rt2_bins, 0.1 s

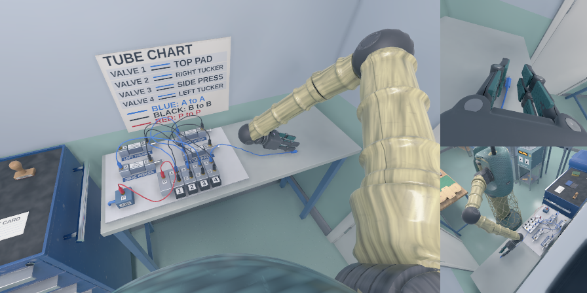R 659 -539 72, -12 -91 -40, -99 13 0, 28. Base. Head -18 47. Camera 126 -25 764, 65 -21 -73, -31 -95 0

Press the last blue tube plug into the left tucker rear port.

0 128 128 127 128 128 128 192 128 128 128 128 128
